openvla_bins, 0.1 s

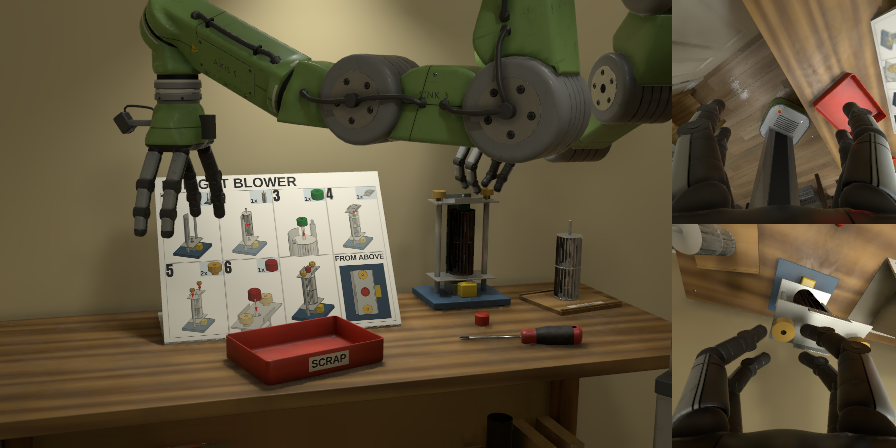R 291 -80 1656, -8 95 30, -85 9 -52, 36, tips 18 -26 147, 18 26 147, -18 25 146, -18 -25 146. L -202 -9 1090, 0 98 18, 30 -17 94, 126, tips 18 74 147, 18 -74 147, -18 -74 147, -18 74 147. Base. Camera 1298, 0 -98 -18

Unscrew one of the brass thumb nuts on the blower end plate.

131 128 128 128 172 136 72 128 128 128 128 128 128 128 128 128 128 128 128 128 128 128 128 128 128 255 128 128 128 128 128 128 128 128 128 128 128 128 128 128 128
